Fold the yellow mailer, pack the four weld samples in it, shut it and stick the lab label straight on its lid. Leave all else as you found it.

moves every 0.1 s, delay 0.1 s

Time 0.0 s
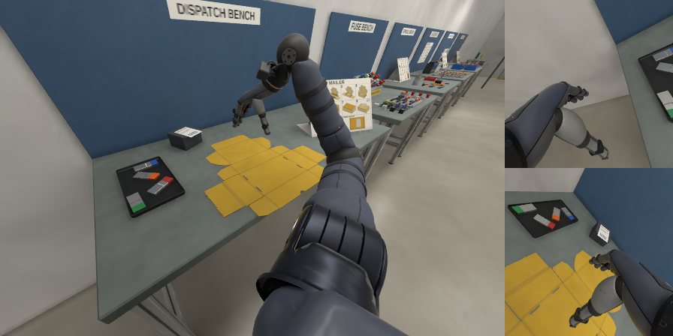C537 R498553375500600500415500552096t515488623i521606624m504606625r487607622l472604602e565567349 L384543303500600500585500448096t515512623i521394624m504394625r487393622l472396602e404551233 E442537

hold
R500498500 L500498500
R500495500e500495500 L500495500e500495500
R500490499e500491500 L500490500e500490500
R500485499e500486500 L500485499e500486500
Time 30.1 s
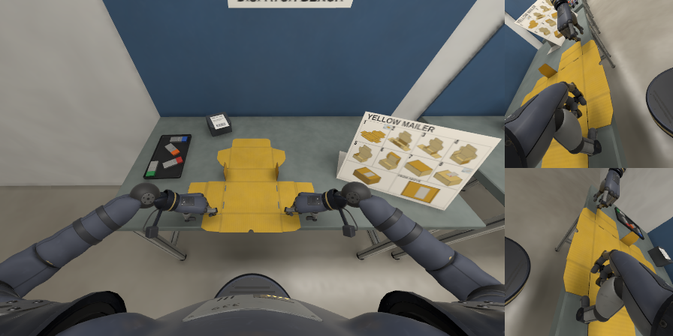C552 R543653312493600501402493519029t516516607i516577608m506544574r490540566l479539560e619605247 L454653309507600501403507477030t516484607i516423607m506456574r490460566l479461559e378597246 E500552

R498525502 L499525503
R499520501 L500519502
R495511499 L504511500
R491503499 L508503500
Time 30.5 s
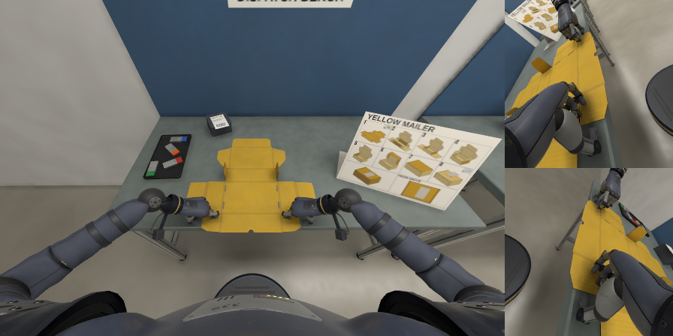C552 R542661312493600501402493519029t516516607i516577608m506544574r490540566l479539560e616608247 L455661310507600501403507477030t516484607i516423607m506456574r490460566l479461559e381601245 E500552

R489502500 L510500500
R489501500 L510499500
R490496500 L509495501
R488491500 L511490500
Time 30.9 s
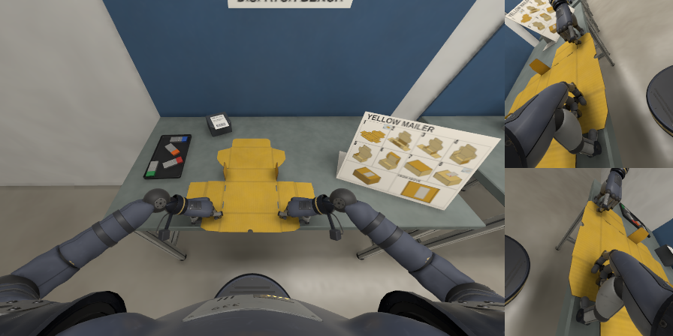C552 R538661312494600501402494519032t515513608i516577608m506544574r490540566l479539560e614610248 L458661310506600501403506477033t515487609i516423607m506456574r490460566l479461559e382602247 E500552

R487487500t501503498 L512486500t501496498
R487486499t501506497 L513486499t502493496
R489490498t502509496 L511491498t502491495
R490496499t502511495 Lt502489494
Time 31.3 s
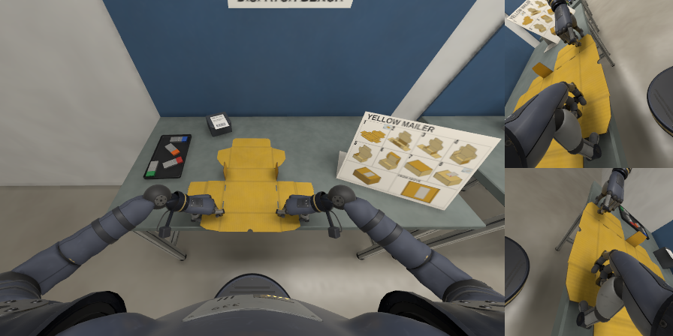C552 R537656312494600502402494518036t514509610i516577608m506544574r490540566l479539560e614609250 L459656311505600502403505478036t514490610i516423607m506456574r490460566l479461559e382602248 E500552

Rt503512494 Lt502488494
Rt503513493 Lt502488493
Rt502513492 Lt502488492
Rt502514491 Lt502487492
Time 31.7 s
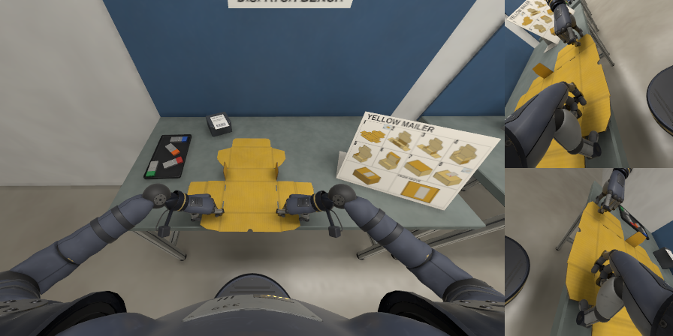C552 R537656312495600502402495518034t515512609i516577608m506544574r490540566l479539560e614609250 L459655311504600502403505478033t515488609i516423607m506456574r490460566l479461559e381601248 E500552

Rt502513491 Lt502488491
Rt502513491
Rt502512490 Lt502489492
Lt501490492
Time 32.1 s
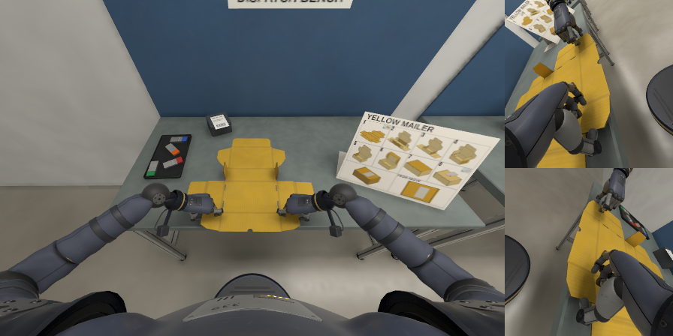C552 R538656313496600502402495518031t516514609i516577608m506544574r490540566l479539560e615609251 L458655311504600502403504478030t516484607i516423607m506456574r490460566l479461559e381601249 E500552

Rt501511490
hold
hold
hold
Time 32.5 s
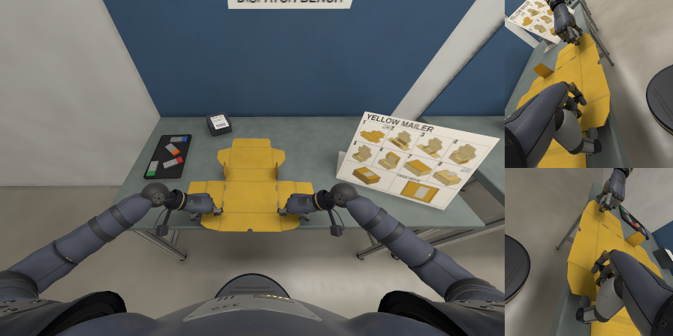C552 R538656313495600502402495518029t517517606i516577608m506544574r490540566l479539560e615609251 L458655311504600502402504478029t516483606i516423607m506456574r490460566l479461559e381601249 E500552

hold
R479496499t500509493 L519498500t501492494
R473489499500502504500 L525491500500500496500
R467488499500502508500 L531489500501499491500t500492494
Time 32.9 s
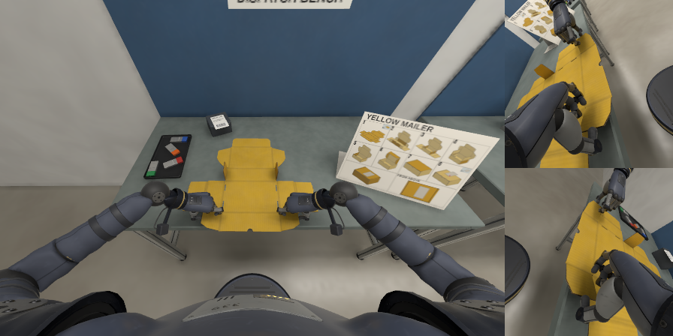C552 R536651314495600503402494518028t517517606i516577608m506544574r490540566l479539560e614609253 L460651312505600502402505479028t517483606i516423607m506456574r490460566l479461559e381601251 E500552

R463494500501501512500 L535494499501499487500
R459504502501500513500t500503496 L537504501501499486500t499497497
R463509504501501512500 L534508504501499488500t500505501
R467503502502501512500t500495501 L532503502502500489500t499506501
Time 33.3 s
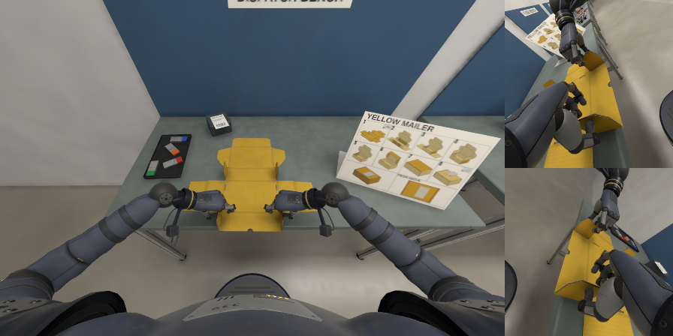C552 R520648312478597504404478519019t517527601i516577608m506544575r490540566l479539560e608614250 L476648311522597505405523478020t517474602i516423607m506456574r490460566l479461559e387607248 E500552

R471510496503501511500t500494501e479516490 L531510497503500489500t499506501
R477519496503501511500t500493502e481515486 L525519497503500489500t499506501
R483525499503500511500t499492502e485511486 L517525499502500489500t500507501
R491519502502500507500t499491502 L508518501501499493500t500507500
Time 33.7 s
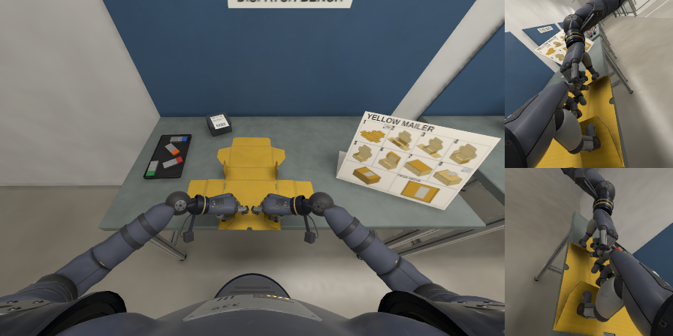C552 R509656312462592507409461518024t517522604i516577608m506544574r490540566l479539560e600621247 L487655311538592508410539480025t516479605i516423607m506456574r490460566l479461559e394615247 E500552

Rt499491501 L502507501501499498500t500506500
Lt500505499i500499500
Rt499494499i500502499 Lt500505499
Rt499494499i500503499 Lt500505499
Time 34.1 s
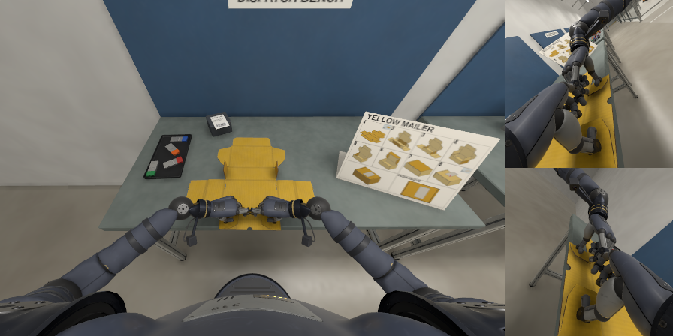C552 R508656312460591508411459518027t516518606i516576607m506544574r490540566l479539560e600621246 L488656312540591510411541479029t516483607i516423607m506456574r490460566l479461559e395615246 E500552

Li500498500
Ri500504500
Lt500504499
Rt499494499
R501502500499499498500i499504500 L499501500499501502500
R509489500498499494500 L492488501498501507500i500498500
R518475501498500489500t500494499 L482475502498500512500
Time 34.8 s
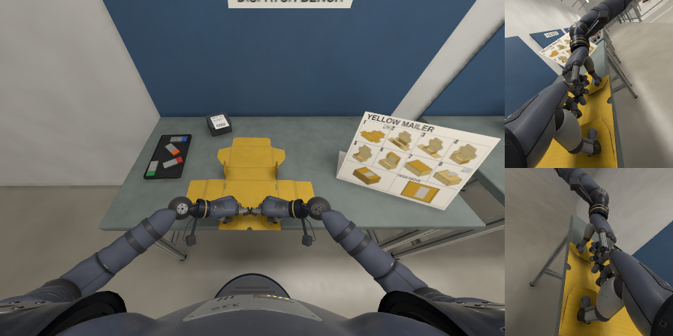C552 R510655311463593507409463518032t515515607i516579607m506544574r490540566l479539560e601620247 L486654311537593508410538479031t516485607i516422607m506456574r490460566l479461559e393614247 E500552

R529474501498500487500t501497498i500499500 L471474501498500514500i500501500
R535481500497500487500t501501499i500498500 L465481500497500513500t501499499
R533476504497500488500t501503499i500498500 L467476505497500512500
R530469509498500490500 L470470510497500510500t500499500
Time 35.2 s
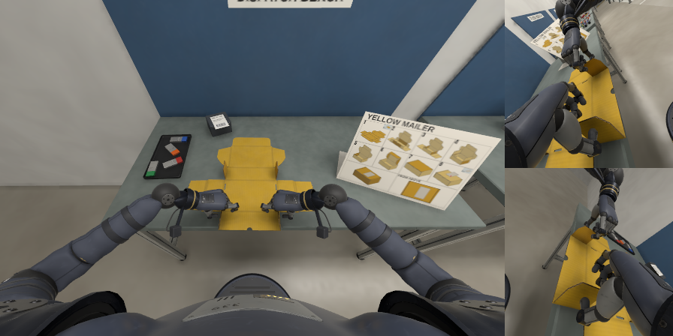C552 R524644313482598504404481520031t516515607i516578607m506544574r490540566l479539560e611612253 L472644312518598504404519478030t516484607i516422607m506456574r490460566l479461559e384604251 E500552

R535478516i500499500 L464478517
R543492522499499498500 L457493520499501502500
R545504524 L455503522
R543512525499500499500e506493502 L458510524500500501500
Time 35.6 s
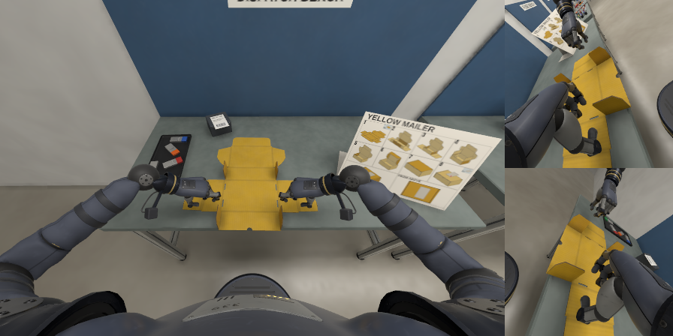C552 R542639321487599503403487519029t516516607i516578607m506544574r490540566l479539560e618604255 L454639320513599503403514478030t516484607i516423607m506456574r490460566l479461559e378595252 E500552

R539519526499500497500e500498505 L460518526500500503500
R536524527499500496500 L462523527499500504500
R536527527499500496500 L464526528499500504500
R534525525500500497500 L467524526500500504500
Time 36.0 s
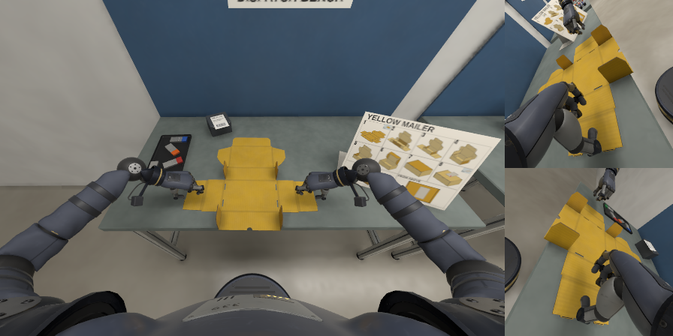C552 R559649333491600501402491519029t516516607i516578607m506544574r490540566l479539560e617604259 L436648331509600501403509478030t516484607i516423607m506456574r490460566l479461559e380596256 E500552

R521515515500500498500 L480514515
L493504504500500501500
hold
hold
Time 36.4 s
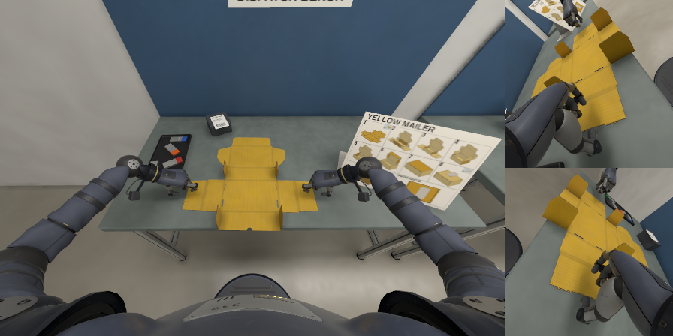C552 R564653337493600501402493519029t516516607i516578607m506544574r490540566l479539560e616604261 L431652335507600501403507478030t516484607i516423607m506456574r490460566l479461559e381597258 E500552

R499508501 L501510502
R498517503500501499500 L501520505
R497521503 L501523506
R497519502 L501521505500501500500
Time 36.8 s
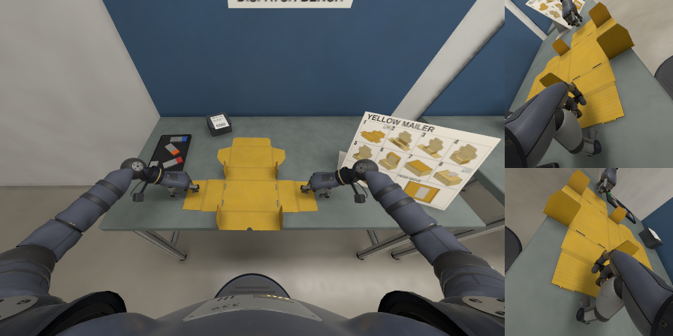C552 R563659338494600501402494520029t516516607i516578607m506544574r490540566l479539560e614606261 L431658337507600501403507478030t516484607i516423607m506456574r490460566l479461559e384600259 E500552

R494511501 L504513503
R491503500 L508503501
R490500500 L511501499
R489499500 L512500500
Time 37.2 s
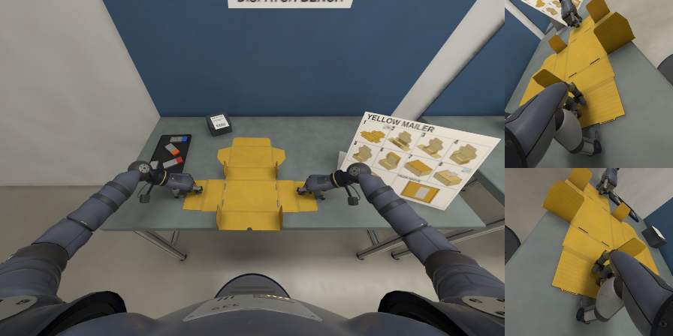C552 R560662338494600501402494520029t516516607i516578607m506544574r490540566l479539560e611608262 L434661338507600501403507479029t516484607i516423607m506456574r490460566l479461559e386602261 E500552

R490494500 L510495500
R488487500 L512488500t501498499
R486483500 L514483499t501496498
R483482499t501506497 L517482499t501493497
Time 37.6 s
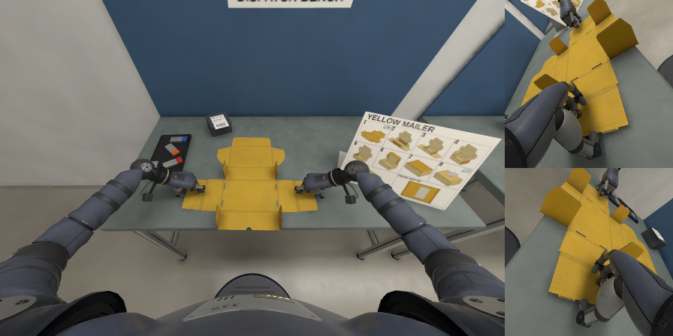C552 R557657338495600501402495520035t515510609i516578607m506544574r490540566l479539560e612607263 L436657338506600501402506479035t515490610i516423607m506456574r490460566l479461559e386601261 E500552

R481482499t502508496 L520483499500500499500t502491496
R479484500t502511495 L522484499t502489494
R477487500t502512494 L524486499t502488493
R477491500t502512494 L524491499t502487493
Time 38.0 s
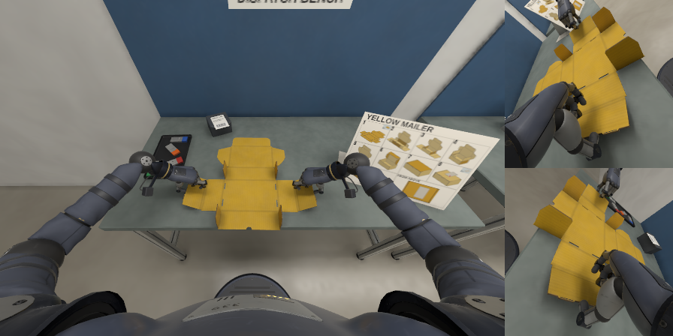C552 R553648340496600502402495520032t515513607i516578607m506544574r490540566l479539560e612605267 L441648339505600502402505479032t515486607i516423607m506456574r490460566l479461559e385599264 E500552

R483500500t502510495 L519500499
R491507501499501502500 Lt502496497
Rt502500499 Lt501501499
R499510501t501497501 L501511501
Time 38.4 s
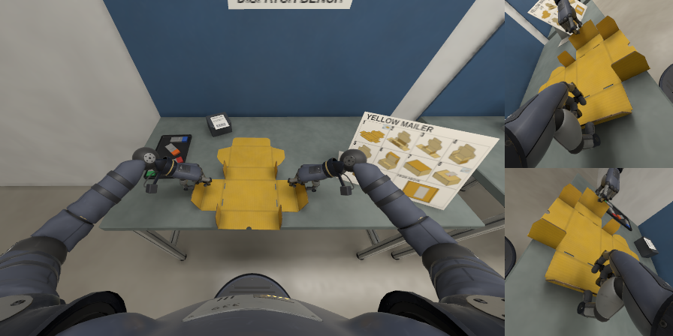C552 R549645339494600502402494521020t517526602i516578607m506544574r490540566l479539560e611606267 L445646338506600502402506479021t517475603i516423607m506456574r490460566l479461559e385600265 E500552

R506517500t500495502 L493515501t500505501
R512524500t499494502 L485515502t500507502
R514530499t499492503 L482519502t500507502
R515522501t499493502 L483519501t500506501
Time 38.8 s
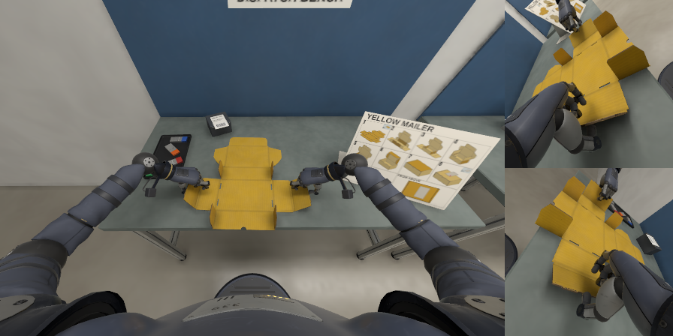C552 R553653338494600501402494521026t517520605i516578607m506544574r490540566l479539560e612607264 L440653337507600501402507479027t517481606i516423607m506456574r490460566l479461559e386601262 E500552

R519514499t499494501 L481512500t499505500
R521503498t499498500 L480505500501500499500t499502500
R515480499 L487500500502500494500
R505460500t500499501i500501501 L494497500502500489500
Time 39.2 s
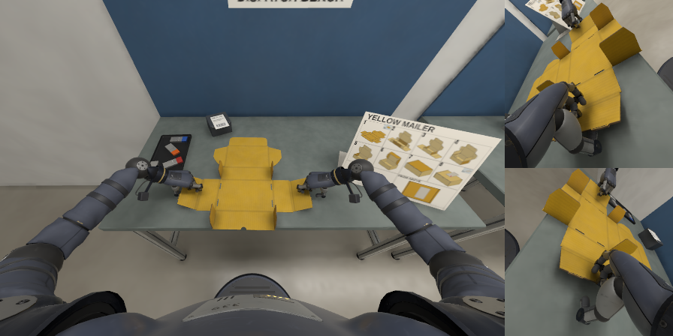C552 R561653338493600502402493521030t516516607i516578607m506544574r490540566l479539560e614605262 L433657338511599503403511479030t516484607i516423607m506456574r490460566l479461559e384601260 E500552

R491454501501499500500 L496496500503500486500t500499500
R479459500502498499500t499497504i499504505 L496497499503500485500
R465473499503497498500t499495506i499505506 L496497499503500485500
R454488498505496498500t499497504i499504505 L497497500503500486500
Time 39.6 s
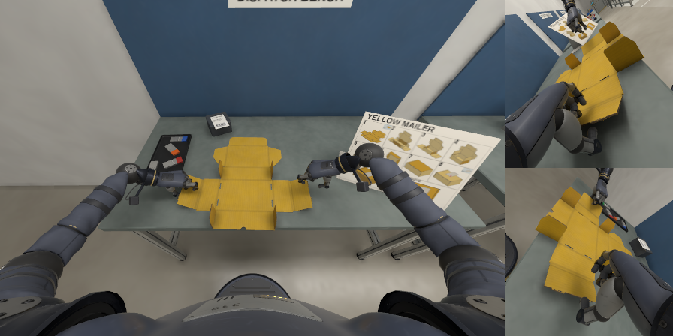C552 R552636338495600505402494518035t515513611i515582612m506544574r490540566l479539560e615602266 L432654338532594508408533480029t516483607i516423607m506456574r490460566l479461559e386604256 E500552

R449495498506495498500t500494509i500502508 L497497500502500486500t500501500
R448496499506495498500t500498504i500503505 L498497500502500487500
R448497499506495498500t500495508i500508509 L499499500502500492500
R449497498507495498500i500504504 L500500500
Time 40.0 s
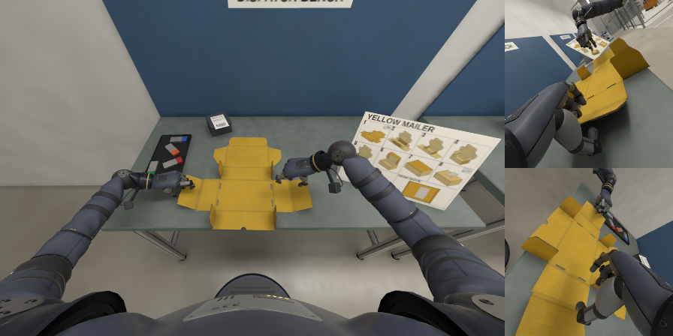C552 R530634337498599513401496510043t515508619i515588621m506544574r490540566l479539560e605607274 L432653338549587511415550482030t516484607i516423607m506456574r490460566l479461559e388607255 E500552

R449497498507495498500t500491505i501508504
R450498498507495498500t500497503i500501502
R454507498506495498500t502491502i500508502
R460518499505496498500t503492500
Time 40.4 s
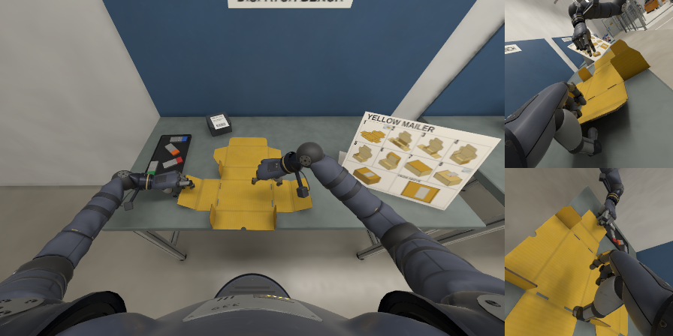C552 R508635337500597523400499502055t515500625i515596626m506544574r490540566l479539560e591611282 L432653338549587511415550482030t516484607i516423607m506456574r490460566l479461559e389607255 E500552

R476533499503497499500t500494500
R492542499
R500530499
Rt499500500
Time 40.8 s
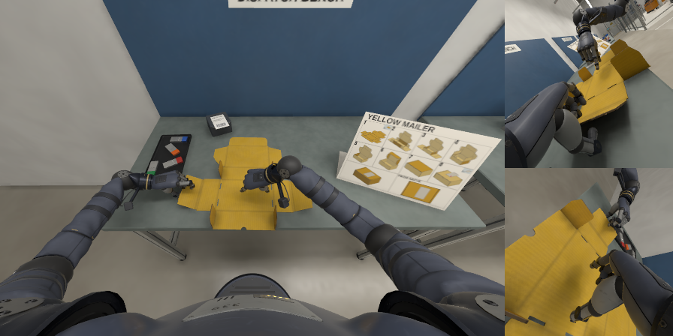C552 R501649336500597525400500499062t516494625i515598626m506544574r490540566l479539560e586615279 L432653338548587511415550482030t516484607i516423607m506456574r490460566l479461559e388607255 E500552

hold
hold
hold
R501500500
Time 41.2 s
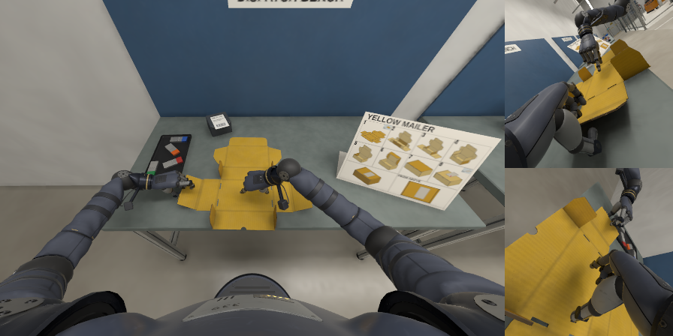C552 R501649336500597526400500499062t515494625i515598626m506544574r490540566l479539560e587615279 L432653338548587511415550482030t516484607i516423607m506456574r490460566l479461559e389607255 E500552

R501500501
R501500501
hold
hold
R491514501501501500500
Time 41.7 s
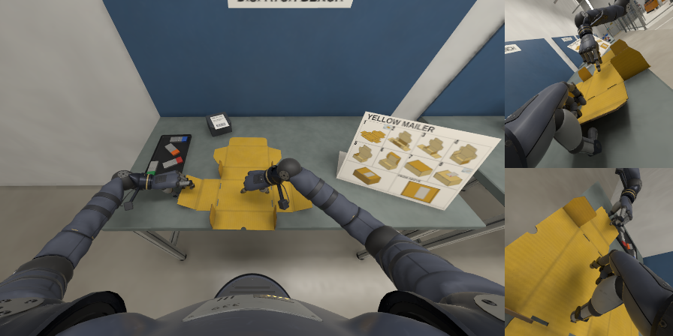C552 R502649337500597525400500500062t515494625i515598626m506544574r490540566l479539560e586615279 L432653338548587511415550482030t516484607i516423607m506456574r490460566l479461559e389607255 E500552

R483526501
R486526500
R494519501 L501500501t500499500
R499515501i500502499 L508498502499502500500t500497500i500503500m500500499r500500499l500500499
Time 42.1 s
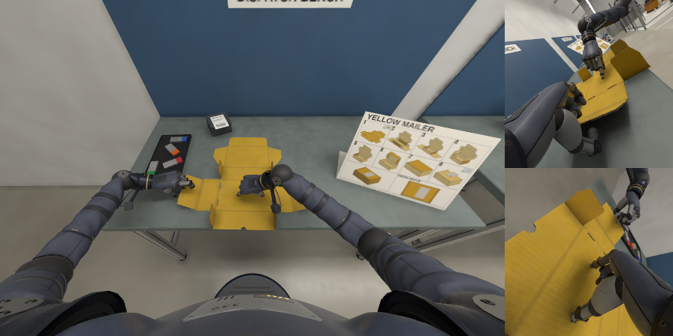C552 R496657337500596526400500500064t515492624i514598626m506544574r490540566l479539560e582618278 L432653338548587511415550482030t516484607i516423607m506456574r490460566l479461559e389607256 E500552

R502519500499501499500t500507502i501499501l500500499 L514496504499504500500m501500500r500500501l501500500
R503520501t501515503i501493502m500500497r500500497l500500497 L508497504499508500500t501495499i501505500m500500501
Rt502523503i502485502l501500497 L499498503500511499500t501493498i501505498m500500499r500500499l500500499
Rt503527503i503480503m500500497r500500497 L496500503500507499500t501486496i502512495m500500497r500500497l500500498
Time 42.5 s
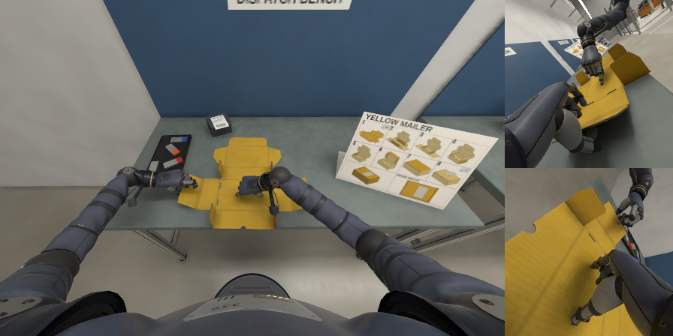C552 R495658338499596527400499501064t512491624i513597626m506544573r490540565l478539558e581618279 L435651339549587506414550489023t517480606i517427607m506456574r490460566l479461559e390607263 E500552

R502519503m500500497r500500497l501501498 L498501503499502500500t501482494i503516493l500500497
Rt504524503i503482503m500500497l501501498 Lt501488496i502510496m500500497r500500497
Rt505521502i503484502m500500497r500500497l500500498 Lt499511503i498491505m500500502r500500502l500500502
R504520502498500498500t505519502i502486502m500500497r500500497l500500498 Lt499516505i497487506l500500502
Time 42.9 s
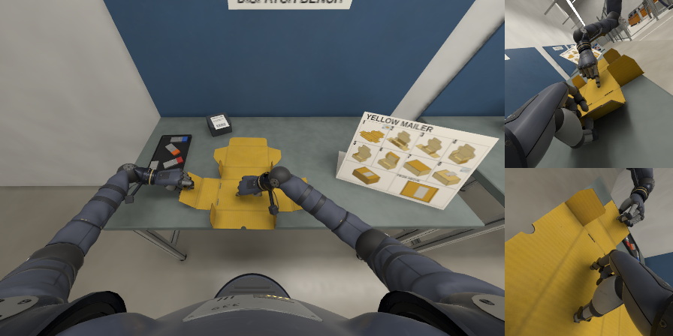C552 R495658338499596528400499501059t510495624i513594627m506544569r490540561l479540555e581618279 L435651339550587504414550493002t517466603i519441601m506456571r490460563l479461556e391606264 E500552

R505520502m500500497l500500498 L501501504t499517504m500500503
Rt505518503i502489502m500500497r500501497l500501498 Lt500504501r500500501l500500501
Rt505516503i502491502m500500497l500501498 Lt500498500
Rt505515502i502492501m500501498 Lt500496499
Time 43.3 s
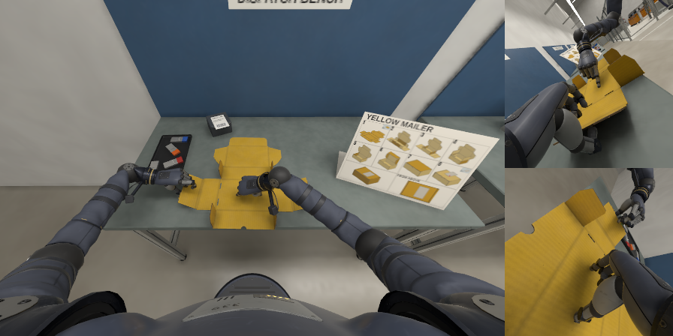C552 R495658338499596528400499501058t509496624i513593627m506544565r490540558l479541553e581618279 L435651339550587504414550493024t516481607i517428607m506456574r490460566l478461559e391606264 E500552

Rt506516502i503491501m500501498r500501499l500501499 Lt500500499i501504500
Rt506518502i503489502m500501499
Rt506517503r499501499 Li501504501
Rt505516503i502490502r499501499 Lt500501500i500504500
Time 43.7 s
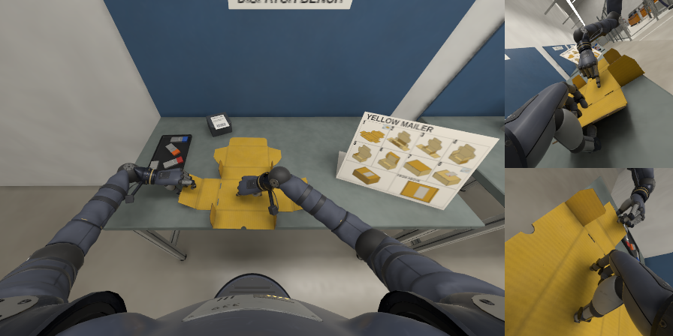C552 R495658338499596528400499501058t510496624i513593627m506545563r490541557l478542551e581618279 L435651339550587504414550493021t516480606i518432607m506456574r490460566l478461559e391606264 E500552

Rt505515502i502491501r500502499 Li500505500
Rt505516502i502490501 Li500505500
Rt506519502i503487502r500501500 Li501505500
Ri503488502 Li501505500
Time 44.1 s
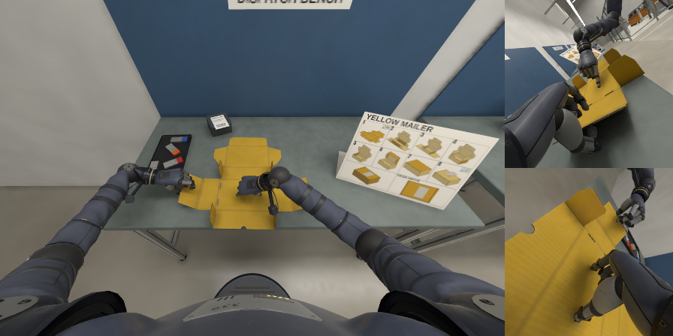C552 R495658338499596528400499501058t509496624i513593627m506545563r490543556l478542551e581618279 L435651339550587504414550493019t517481606i518437608m506456574r490460566l478461559e391606264 E500552

Rt506518503i503489502 Li501505500
Rt505517502 Li500505500
Ri502490501 Li500505500
Li500505500
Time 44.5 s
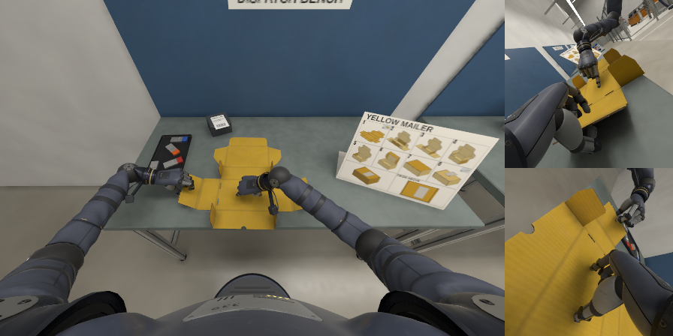C552 R495658338499596528400499501058t509496625i513593627m506545563r490543556l478542551e581618279 L435651339550587504414550493016t517481606i519444608m506456574r490460566l478461559e391606264 E500552

L500502503i501505500
Rt505516503i502491502 Lt500497500i500502499
Rt505515502i502492501 Li500502500
Rt506514502 Lt500496500
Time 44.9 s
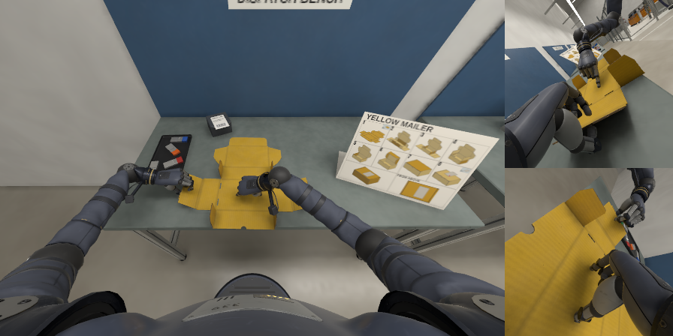C552 R495658338499596528400499501058t509496625i513593627m506545563r490543556l478542551e581618279 L435651339550587504414550493013t516480606i519448607m506456574r490460566l478461559e391606263 E500552

Rt506516502i503491501 Lt500497499i501504498m500500499r500500499
Lt501494498i502507495m500500497r500500497l501500498
Rt505515502i502492501 Lt501491497i502510493
Rt505514502i502493501 Li501507496m500500497r500500497l501499497
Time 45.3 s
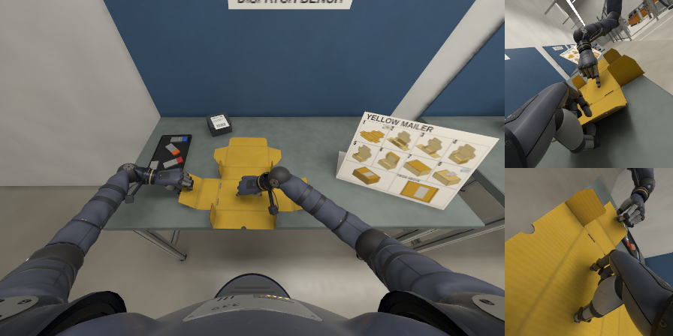C552 R495658338499596528400499501058t510496624i513593627m506545563r490543556l478542551e581618279 L435651339550587504414550493004t517474605i521454604m506456572r490460564l479461558e391606263 E500552

Rt505513502 Lt501490498i501507497m500500497r500500497
Ri502494501 Lt501491497i502508496m500500497r500500497l500500498
Rt505512502i502495501 L504495503499501504500t501491496i502509494m500500497r500500497l500500498
L511484503499500511500m500500497r500500497l500500498
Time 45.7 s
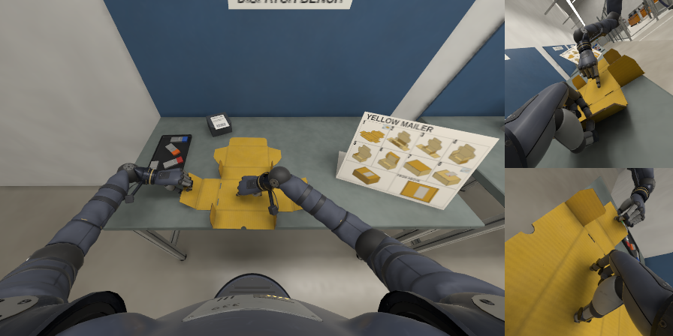C552 R495658338499596528400499501058t509496624i513593627m506545563r490543556l478542551e581618279 L435650339549587504413549493000t518468607i520453606m507456569r490460561l479460555e390606264 E500552

Rt505511502i502496501 L517477503499500516500m500500497l500499498
L521477503499500517500e487483505
L522480503499500517500t500495495i502511491m500500497r500499498l500499498
L523480503498500517500
